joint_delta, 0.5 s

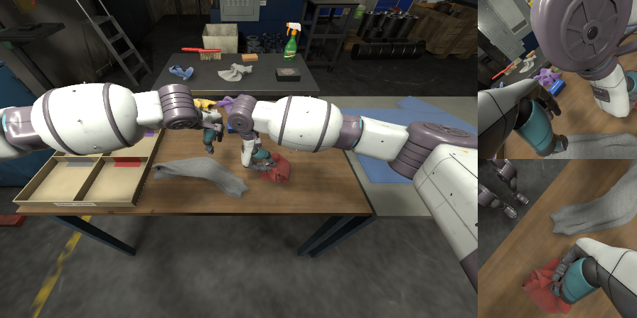R joints 95 30 -85 102 65 -102 -24, 632 -120 857, 7 -79 -61, -5 61 -79, 0, tips 23 49 153, 30 69 154, 7 68 154. L joints 102 50 -88 121 47 -68 62, 672 91 934, -1 0 -100, -96 29 1, 44, tips 22 -25 154, 30 -90 155, 6 -90 155. Torso joints 455. Base. Head 0 50. Camera 206 0 1407, 64 0 -77, 0 -100 0

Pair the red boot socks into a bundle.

R495486497491495502505500t502522491i500485494m500495497 L500500500500500500500499t500500500i500500500m500500500 B500500500 E499500
